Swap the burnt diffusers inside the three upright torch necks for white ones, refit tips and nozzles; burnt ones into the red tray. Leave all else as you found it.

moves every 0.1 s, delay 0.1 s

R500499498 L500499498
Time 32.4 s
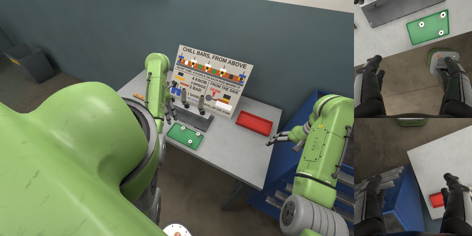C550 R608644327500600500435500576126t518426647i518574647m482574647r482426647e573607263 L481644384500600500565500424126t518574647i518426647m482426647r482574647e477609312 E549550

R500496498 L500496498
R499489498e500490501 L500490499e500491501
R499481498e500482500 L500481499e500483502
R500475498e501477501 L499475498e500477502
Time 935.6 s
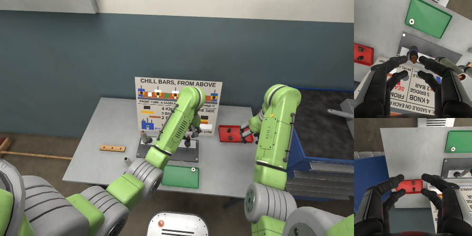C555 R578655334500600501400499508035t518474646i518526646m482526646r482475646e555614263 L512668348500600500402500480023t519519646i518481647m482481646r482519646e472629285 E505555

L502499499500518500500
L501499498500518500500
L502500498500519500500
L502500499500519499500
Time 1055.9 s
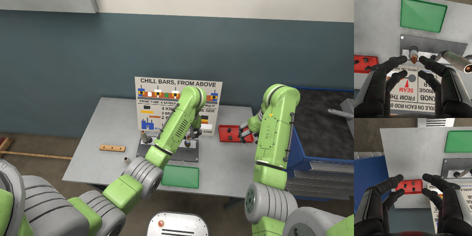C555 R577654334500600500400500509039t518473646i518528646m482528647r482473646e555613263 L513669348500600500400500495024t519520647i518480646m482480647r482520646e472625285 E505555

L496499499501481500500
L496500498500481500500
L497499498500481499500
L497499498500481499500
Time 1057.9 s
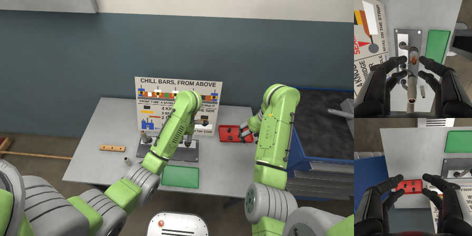C555 R577654334500600500400500509039t518473646i518528646m482528647r482473646e555613263 L508669344500600501496501400024t519520647i518480646m482480647r482520646e470632282 E505555

L499499498500492500500
L499499499
hold
hold
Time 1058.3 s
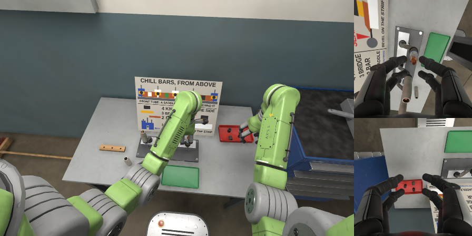C555 R577654334500600500400500509039t518473646i518528646m482528647r482473646e555613263 L508669344500600500506500400024t519520647i518480646m482480647r482520646e470632281 E505555

L498500499
L497500499t500497500i500502500m500503500r500498500
Lt500497499i500503499m500504499
L498499499t500492497i500510497m500511496r500490497
Lt500499500i500503500m500502500r500497500
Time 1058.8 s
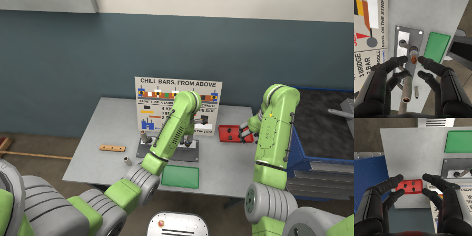C555 R577654334500600500400500509039t518473646i518528646m482528647r482473646e555613263 L507669344500600500506500400019t519517646i518482646m482483646r482518646e469632281 E505555

Lt500496499i500505498m500506498r500494498
Lt500491497i500511496m500512496r500489496
Lt500490496i500512495m500513495r500488495
Lt500488495i500514494m500513494r500487494
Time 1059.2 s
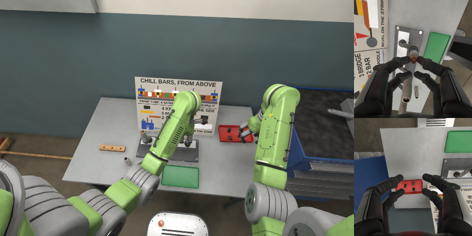C555 R577654334500600500400500509039t518473646i518528646m482528647r482473646e555613263 L507669344500600500506500400010t519514645i518488644m482493643r482508643e469632281 E505555

Lt500487494i500515493m500510495
Lt500485494i500517493m500512495r500488495
hold
hold
Lm500512494r500488494
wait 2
L499499500500504500500
L499499501500508500500
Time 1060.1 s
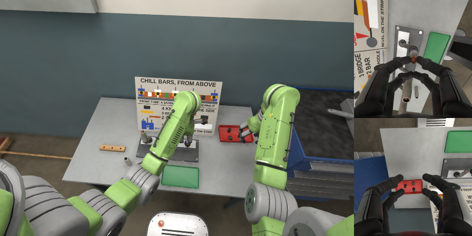C555 R577654334500600500400500509039t518473646i518528646m482528647r482473646e555613264 L507669344500600500506500400009t519513646i518489644m482495643r482506643e469632281 E505555

L499500502500513500500
L499500502500518500500
L500499503500520500500
L500499503500519500500
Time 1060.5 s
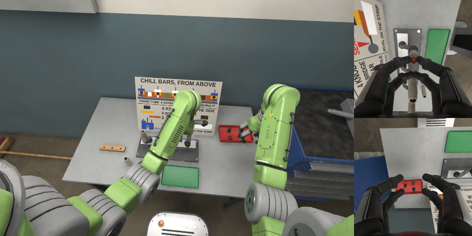C555 R577654334500600500400500509039t518473646i518528646m482528647r482473646e555613264 L507669345500600500487500401009t519513646i518489645m482495643r482506643e470631282 E505555

L500499502500519500500
L500500502500519499500
L501500502500519499500
L501499502501520500500
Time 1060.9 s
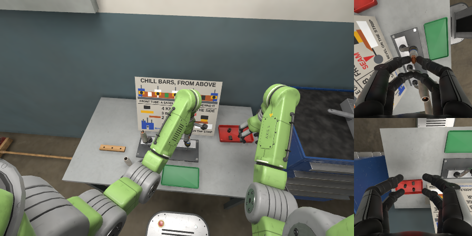C555 R577654334500600500400500509039t518473646i518528646m482528647r482473646e555613263 L508669346500600500459500409009t519513646i518489645m482495643r482506643e470630283 E505555

L501499502501520500500
L501500501500519500500
L502500502500519500500
L502500502500519500500
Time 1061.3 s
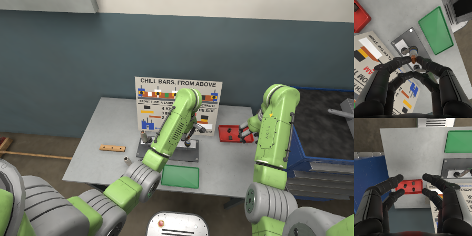C555 R577654334500600500400500509039t518473646i518528646m482528647r482473646e555613263 L509669347500600500433500425008t519513646i518489645m482495643r482506643e470629283 E505555

L502500501500519500500
L502500501500519500500
L502500501500519500500
L503500500500519500500
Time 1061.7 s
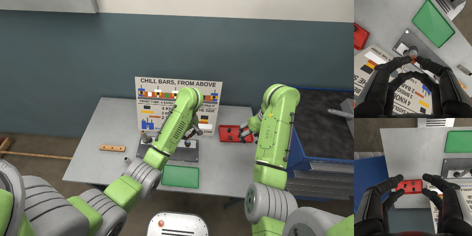C555 R577654334500600500400500509039t518473646i518528646m482528647r482473646e555613264 L510669348500600500415500448008t519513646i518489645m482495643r482506643e471628285 E505555

L503500500501519500500
L503500500501519499500
L503500499500519500500
L502500499500519500500
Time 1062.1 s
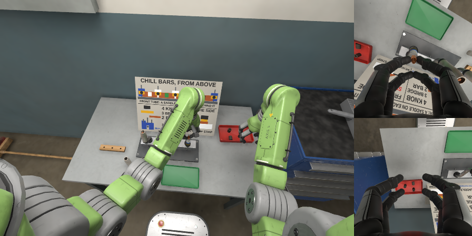C555 R577654334500600500400500509039t518473646i518528646m482528647r482473646e555613264 L511669348500600500403500475008t519513646i518489645m482495643r482506643e472627285 E505555

L503500499500520500500
L503500499500520500500
L502500498500519500500
L502500498500519500500
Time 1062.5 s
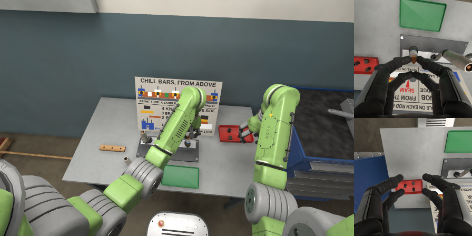C555 R577654334500600500400500509039t518473646i518528646m482528647r482473646e555613263 L513669348500600500400500505008t519513646i518489645m482495643r482506643e472626285 E505555

L503500498500519500500
L503500498500519499500
L503500498500519499500
L502499498500519500500
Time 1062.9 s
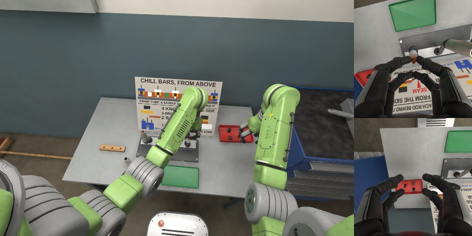C555 R577654334500600500400500509039t518473646i518528646m482528647r482473646e555613263 L514669348500600499406500534008t519513646i518489645m482495643r482506643e473625285 E505555

L502500497501519500500
L502500497501519500500
L502500497500519500500
L502500497500519500500
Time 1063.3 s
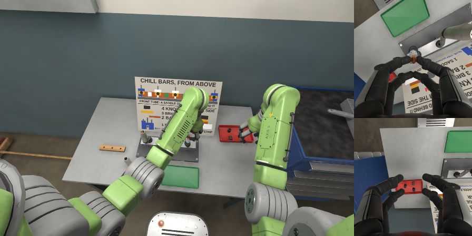C555 R577654334500600500400500509039t518473646i518528646m482528647r482473646e555613263 L515669347500600500420500560008t519513646i518489645m482495643r482506643e473624284 E505555

L501500497500519499500
L501500497500519499500
L500500496500519500500
L500499496500520500500
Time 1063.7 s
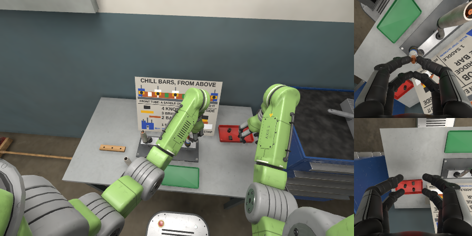C555 R577654334500600500400500509039t518473646i518528646m482528647r482473646e555613263 L516669346500600500440501580008t519513646i518489645m482495643r482506643e473624284 E505555

L500499496500520500500
L500499496500519500500
L500499496500519500500
L499499496500519500500
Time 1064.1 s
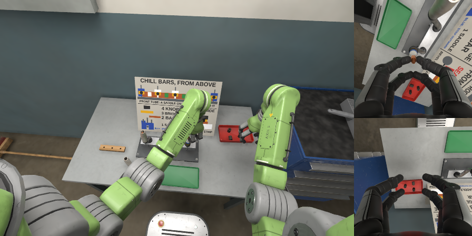C555 R577654334500600500400500509039t518473646i518528646m482528647r482473646e555613263 L517669345500600499467501594009t519513646i518488645m482495643r482506643e473623283 E505555

L499499496500519500500
L499499496500519499500
L499499496500519499500
L499500496501519500500i501518492
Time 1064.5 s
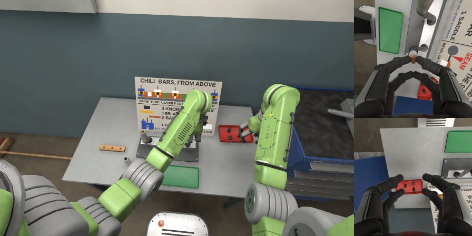C555 R577654334500600500400500509039t518473646i518528646m482528647r482473646e555613263 L517669343500600499496501600009t519513646i518488645m482495643r482506643e473622282 E505555

L499499496501520500500
L499499496500520500500
L498500496500519500500
L498500496500519500500
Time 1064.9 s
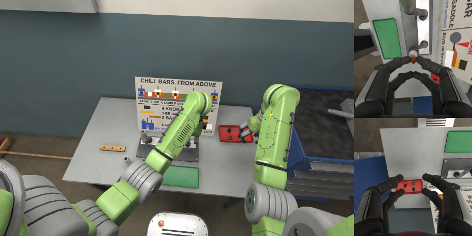C555 R577654334500600500400500509039t518473646i518528646m482528647r482473646e555613263 L517669342500600500526500597009t519513646i518488645m482495643r482506643e472622281 E505555

L498500496500519500500
L497500497500519500500
L497500497500519500500
L497500497500519500500
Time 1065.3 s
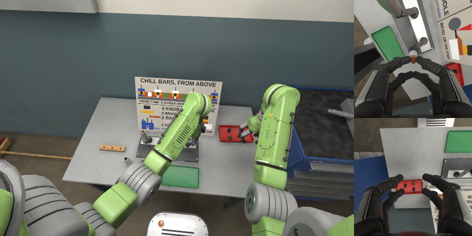C555 R577654334500600500400500509039t518473646i518528646m482528647r482473646e555613263 L516669341500600500552500585008t519513646i518488645m482495643r482506643e471621279 E505555

L496500497500519500500
L496500497500520500500
L496500497500520500500
L496499497500519500500
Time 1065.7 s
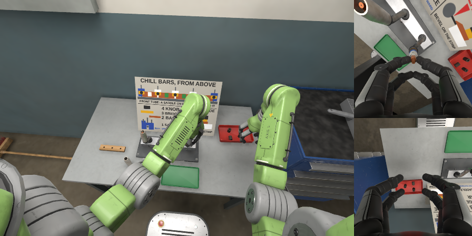C555 R577654334500600500400500509039t518473646i518528646m482528647r482473646e555613264 L515669340500600500575500566008t519512646i518488645m482495643r482506643e470620278 E505555

L496499497500519500500
L496499498500519500500
L496499498500519500500
L496499498500519500500
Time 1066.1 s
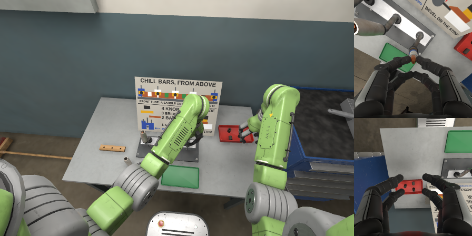C555 R577654334500600500400500509039t518473646i518528646m482528647r482473646e555613263 L514669339500600500591500541009t519513646i518488645m482495643r482506643e469619277 E505555

L496499499500519500500
L495499499500519500500
L496499499500519500500i501518491
L496499499500519500500
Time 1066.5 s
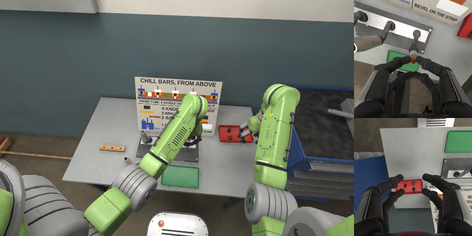C555 R577654334500600500400500509039t518473646i518528646m482528647r482473646e555613263 L512669338499600500599501513009t519513646i518489645m482495643r482506643e469618276 E505555

L496499499500519500500
L496500500500519500500
L496500500500520500500
L496499500500520500500
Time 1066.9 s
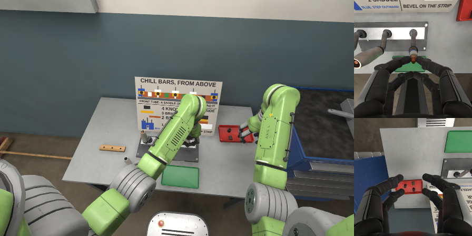C555 R577654334500600500400500509039t518473646i518528646m482528647r482473646e555613263 L511669339499600500599501484008t519513646i518488645m482495643r482506643e468617276 E505555

L496499500500519500500
L496499501500518499500
L497499500500515499500
L497499500500511500500
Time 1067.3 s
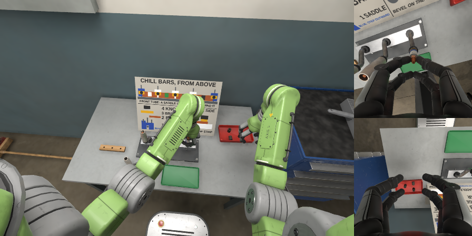C555 R577654334500600500400500509039t518473646i518528646m482528647r482473646e555613263 L510669339500600500590500456008t519513646i518489645m482495643r482506643e467616276 E505555

hold
L499499499501502500500
Le500489500
L499499499500500500500
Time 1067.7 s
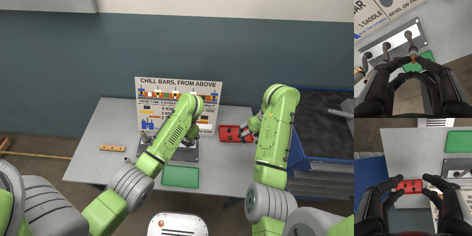C555 R577654334500600500400500509039t518473646i518528646m482528647r482473646e555613263 L509669339500600500584500446008t519513646i518489645m482495643r482506643e467615275 E505555

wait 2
Lt500493497i501509496m500506497r500494497
Lt500499500i500501500m500501500r500499500
Lt500501500i500499500m500499500r500501500
Lt500501500i500499500m500498500r500501500
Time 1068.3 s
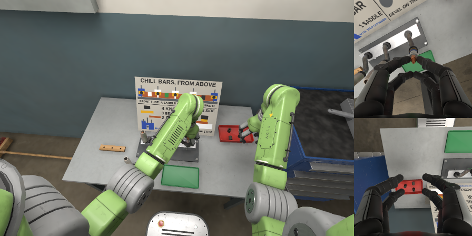C555 R577654334500600500400500509039t518473646i518528646m482528647r482473646e555613263 L509669339500600500584500446012t519514646i518487645m482494643r482508644e467615275 E505555

Lt500502500i500498500m500498500r500502500
Lt500502500i500498500m500498500r500503500
Lt500504499i500496500m500497500r500504500
Lt500503500i500497500m500493501r500505501
Li500497501m500491502r500507502
Li500497501m500492502r500506502
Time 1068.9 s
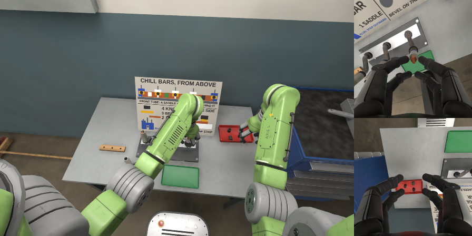C555 R577654334500600500400500509039t518473646i518528646m482528647r482473646e555613263 L509669339500600500584500446020t519519646i518483645m482490644r482512644e467615275 E505555

L500500499500498500500t500501500m500494502r500505502
L500500499500494500500r500503501
L500499499500489500500m500498501r500502501
L501499498500484500500
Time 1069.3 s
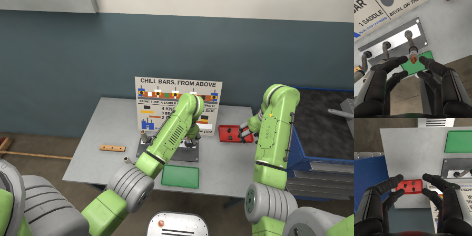C555 R577654334500600500400500509039t518473646i518528646m482528647r482473646e555613263 L509669339500600500587500450023t519520646i518481646m482481646r482518646e467615276 E505555

L502499498500481500500
L502500498501480500500r500501500
L502500499501480500500
L502500499500481500500
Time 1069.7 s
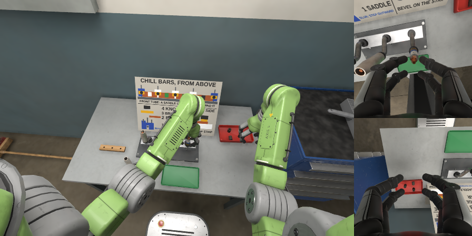C555 R577654334500600500400500509039t518473646i518528646m482528647r482473646e555613263 L510669339500600500597500475024t519520646i518481646m482481646r482519646e468616276 E505555

L502499499500481500500
L503499499500481500500
L503500499500481500500
L503499499500481500500
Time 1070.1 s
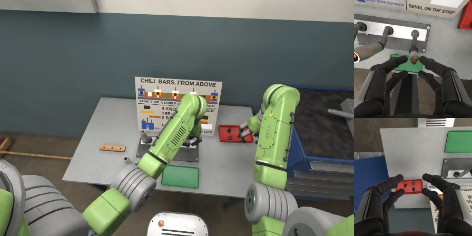C555 R577654334500600500400500509039t518473646i518528646m482528647r482473646e555613263 L512669339499600500600501504024t519520646i518481646m482481646r482520646e468617276 E505555

L502499499500480500500
L502499500500480500500
L502500500500481500500
L502499500500481499500
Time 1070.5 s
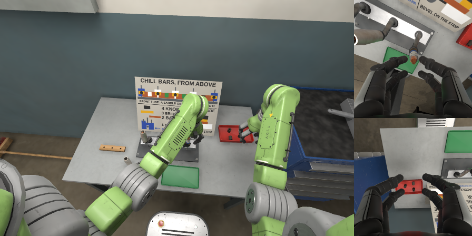C555 R577654334500600500400500509039t518473646i518528646m482528647r482473646e555613263 L513669339499600500594501534024t519520646i518481646m482481646r482520646e469618277 E505555

L502500500500481499500
L502500500501481500500
L501499500500481500500
L501499501500481500500
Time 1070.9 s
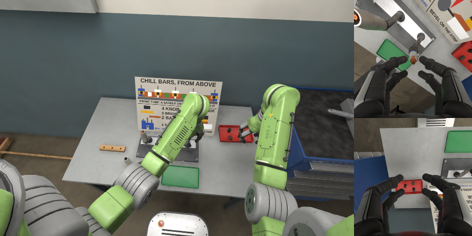C555 R577654334500600500400500509039t518473646i518528646m482528647r482473646e555613263 L515669339500600500580500559024t519520646i518481646m482481646r482520646e470620278 E505555

L501499502500481500500
L502499501500480500500
L501499501500480500500
L500500502500481500500
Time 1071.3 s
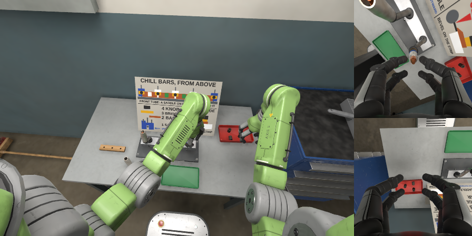C555 R577654334500600500400500509039t518473646i518528646m482528647r482473646e555613263 L516669340500600499559500581024t519520646i518481646m482481646r482520646e471620279 E505555

L500499503500481500500
L501499502501481500500
L501499501500481500500
L501499502500481500500
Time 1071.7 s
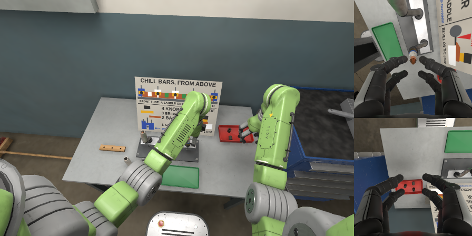C555 R577654334500600500400500509039t518473646i518528646m482528647r482473646e555613263 L516669342500600500533500594024t519520646i518481646m482481646r482520646e472621280 E505555

L500499502500480500500
L499499502500481500500
L499499502500481500500
L499499502501481500500
